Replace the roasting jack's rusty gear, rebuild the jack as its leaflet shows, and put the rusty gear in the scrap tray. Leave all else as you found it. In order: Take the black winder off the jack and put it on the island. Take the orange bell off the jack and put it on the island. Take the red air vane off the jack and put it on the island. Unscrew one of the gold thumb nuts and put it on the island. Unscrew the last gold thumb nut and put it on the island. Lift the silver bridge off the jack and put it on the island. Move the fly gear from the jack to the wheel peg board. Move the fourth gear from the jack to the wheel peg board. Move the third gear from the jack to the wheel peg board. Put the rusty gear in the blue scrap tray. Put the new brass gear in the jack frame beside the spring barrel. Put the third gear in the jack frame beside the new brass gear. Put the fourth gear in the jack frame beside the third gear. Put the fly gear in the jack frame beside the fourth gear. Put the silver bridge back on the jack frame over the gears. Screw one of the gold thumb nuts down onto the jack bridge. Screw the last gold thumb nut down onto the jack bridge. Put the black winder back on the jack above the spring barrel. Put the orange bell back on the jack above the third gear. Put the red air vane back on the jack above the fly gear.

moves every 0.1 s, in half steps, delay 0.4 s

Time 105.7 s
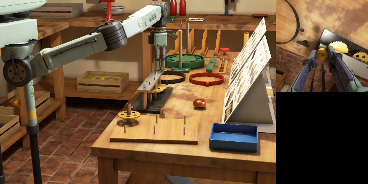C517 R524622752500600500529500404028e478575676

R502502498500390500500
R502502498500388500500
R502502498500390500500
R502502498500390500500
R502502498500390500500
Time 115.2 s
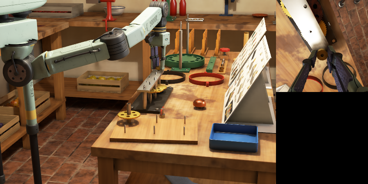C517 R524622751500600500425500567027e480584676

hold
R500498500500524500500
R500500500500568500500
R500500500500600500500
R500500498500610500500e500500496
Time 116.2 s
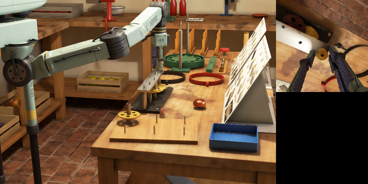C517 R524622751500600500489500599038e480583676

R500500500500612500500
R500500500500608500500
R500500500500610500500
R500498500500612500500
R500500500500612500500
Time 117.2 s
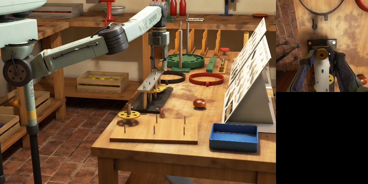C517 R524622751500600500593500463038e479579675

R500500498500612500500
R500500500500612500500
R500500500500610500500
R500500500500608500500
R502500500500610500500
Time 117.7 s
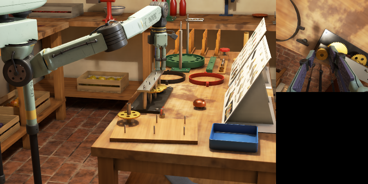C517 R524622751500600500516500401038e478576675

R500498500500612500500
R500498500500608500500
R500500500500610500500
R500500500500608500500
R500500500500586500500
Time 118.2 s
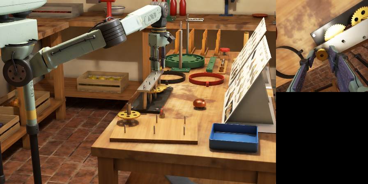C517 R524622751500600500424500435038e477573675

R500500500500544500500
hold
hold
R500500500500500500463
hold
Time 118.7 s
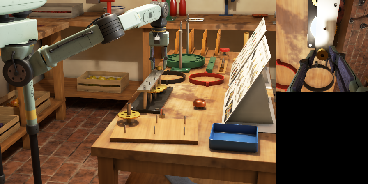C517 R524622751500600500402500518038e475569676

hold
hold
hold
hold
hold
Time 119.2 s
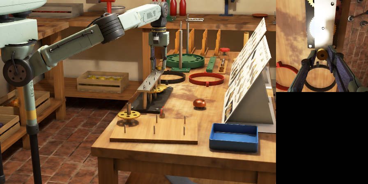C517 R524622751500600500402500521028e475569676

hold
R500500500500474500500
R500500500500430500500
R500500500500400500500
R500500500500392500500
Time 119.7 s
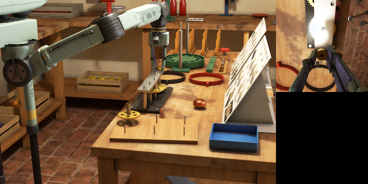C517 R524622751500600500402500521027e475569676

R500500500500390500500
R500500500500388500500
R500500500500388500500
R500500500500388500500
R500500500500390500500
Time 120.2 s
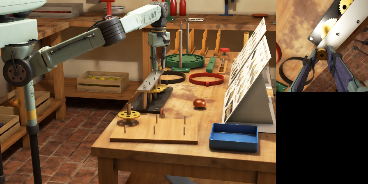C517 R524622751500600500414500449027e476571675

R500500500500390500500
R500500498500388500500
R500500498500390500500
R500500498500388500500
R500500498500388500500
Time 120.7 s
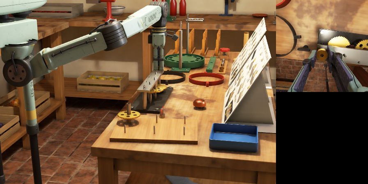C517 R524622752500600500500500400027e478575675

R500500498500388500500
R500500498500390500500
R500500498500390500500
R500500498500390500500
R500502498500390500500
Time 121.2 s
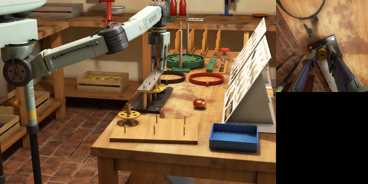C517 R524622752500600500586500449027e479578675

R500502498500388500500
R502502498500390500500
R502502498500390500500
R502500498500414500500
R502496498498458500500
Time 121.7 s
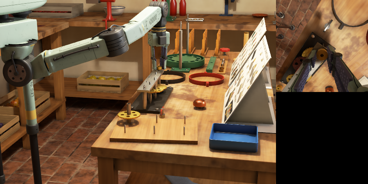C517 R524622752500600500588500548027e479581675

R502494500
hold
hold
hold
R500476498
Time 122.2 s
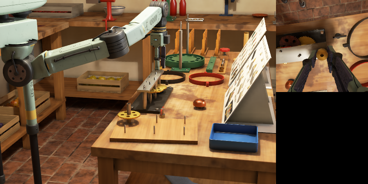C517 R524621752500600500536500593027e480582676

R500458500500506500500
R502462502500512500500
R504480506500516500500
R509492509500522500500
R511496513500526498500
R513502517500530498500
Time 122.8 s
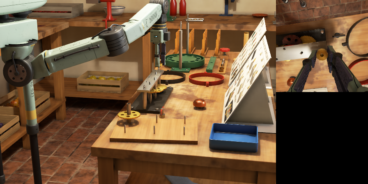C517 R524617751500600500538500593027e479580677

R515506517500534500500
R515510519500538500500
R515512517500538498500
R515514517500538498500
R513516517502538500500
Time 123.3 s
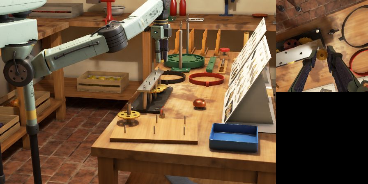C517 R527614754500600500556500583027e478578682

R511518515502538500500
R511520513500538500500
R511520511500538500500
R511522511500538498500
R509522511500538498500
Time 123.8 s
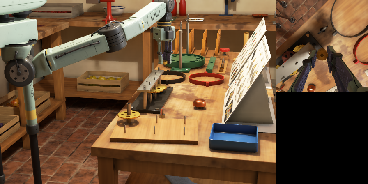C517 R531618759500600500582500558027e477579690

R509524509500538500500
R509524507500540500500
R507524508500538500500
R505524508500538500500
R504526506500538500500
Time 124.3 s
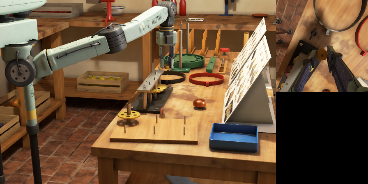C517 R533624762500600500597500526027e477582694

R504526504500538498500
R504526504500538498500
R502526502500538500500
R502526502502538500500
R502526502502538500500
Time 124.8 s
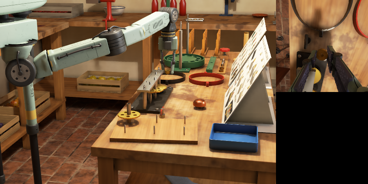C517 R535630764500600500599500489027e477585697

R502526502500536500500
R500530502500530500500
R500532500500520500500
R500530500
R500526500
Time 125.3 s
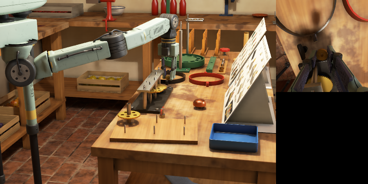C517 R536638765500600500589500455027e478589696

R500514500500500500500
hold
hold
R500502500500500500515
hold
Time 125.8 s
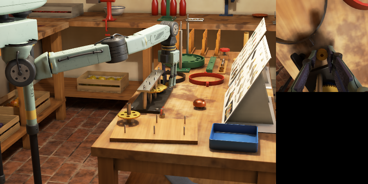C517 R536646765500600500581500441027e479592695

R500500500
hold
hold
hold
R500482500
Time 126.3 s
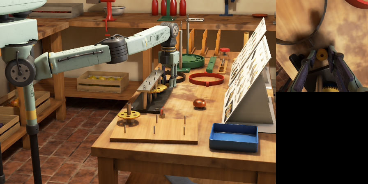C517 R536646765500600500581500441035e479593695

R500450500500498500500
R495418492500494500518
R491400479500488500500
R483400459500484500500
R474410442500482502500
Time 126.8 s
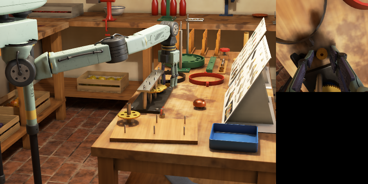C517 R536644765500600500581500441043e479592695

R469426426498482502500
R464442414500482500500e503474400
R459456403500482500500
R455472395500482502500
R455492395498482504500
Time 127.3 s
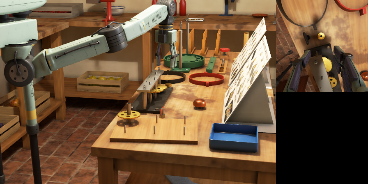C517 R532619755500600501588500452060e478580687

R457512397498482504500
R462536408498484502500
R472560436500486502500
R483568463500488504500
R493558482
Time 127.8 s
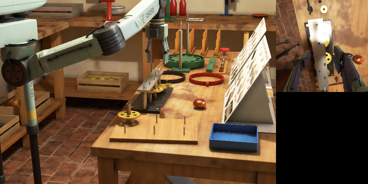C517 R520611729501600500595499468060e476575657

R498534496
R498514500
hold
R500500500
hold
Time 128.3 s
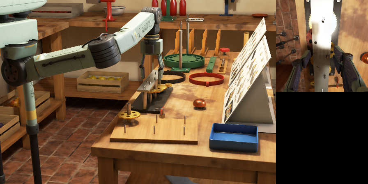C517 R515624716500600500597500477060e473582638

R500500500500500500460
R500500500500500500460
R500500500500500500460
R500500500500500500460
R500500500500500500460
R500500500500500500490
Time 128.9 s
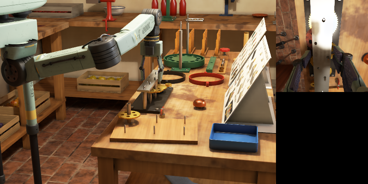C517 R515625716500600500597500477057e473583638

R500500500500500500490
R500500500500500500490
R500490500
R500474500
R500458500
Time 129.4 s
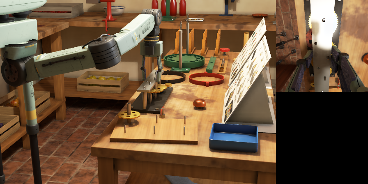C517 R515625716500600500597500477048e473583638

R500450500
R514458497
R536472492
R559494486
R579522481
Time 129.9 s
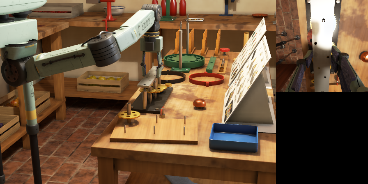C517 R515619716500600500597500477048e473581639

R587546480
R585562480
R571574483
R559586486
R539584489
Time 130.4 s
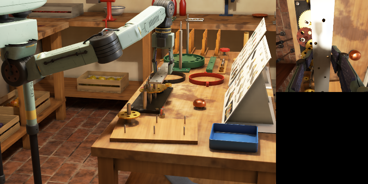C517 R529618713499600500597501477048e474579644

R520572495
R508556497
R502538500500500498500
R500520500
hold
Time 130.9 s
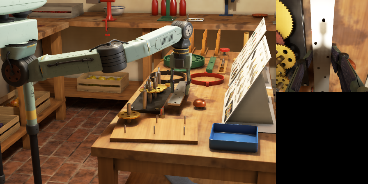C517 R545639709499600500597501477048e479589649

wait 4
R498498500
hold
hold
hold
R500500502500500500514
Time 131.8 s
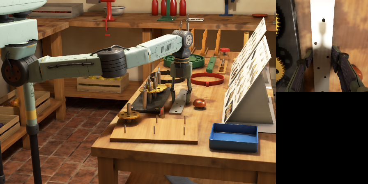C517 R545646709500600500597500477048e479594648

R500500502500500500512
hold
hold
hold
hold
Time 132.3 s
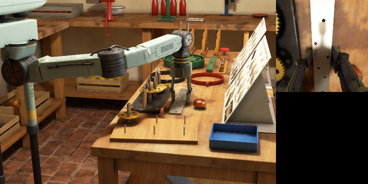C517 R545646709500600500597500477051e479594648

R498486498
R494462496e500488500
R480438493500500500468
R459426485
R442420476
R430420471
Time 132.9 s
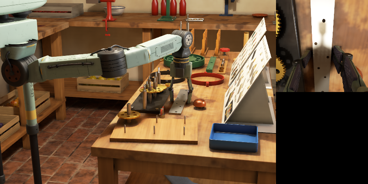C517 R545646709500600500597500477060e479594648

R424426471e460438445
R420432469e454438443
R416450468
R424480469
R446516478
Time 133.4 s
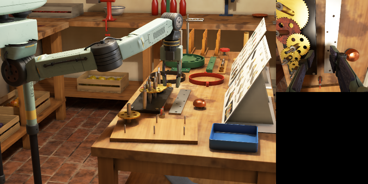C517 R533626705501600500597499477037e474585639

R473550490
R492564499
R500552500
R500532500
hold
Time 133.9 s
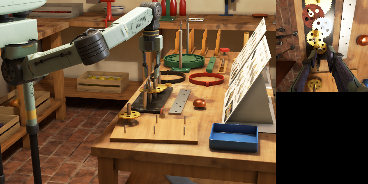C517 R514617697501600500597499477028e463576624

hold
R500500500
hold
R500500500500500500472
hold
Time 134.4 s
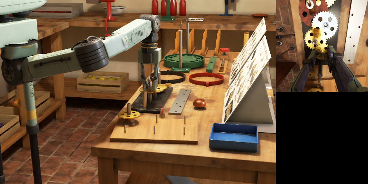C517 R513629697500600500597500477028e464581622

hold
hold
hold
hold
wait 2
R500484500
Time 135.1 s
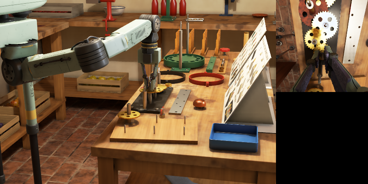C517 R513629697500600500597500477013e464581622

R500452500
R500424500
R498410500
R500406500
R500404498
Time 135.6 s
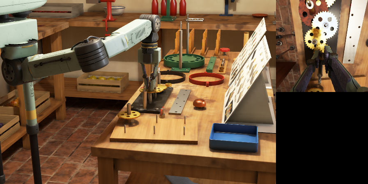C517 R513628697500600500597500477012e464581622

R501408480
R501420452
R501442422
R503468400
R503494390
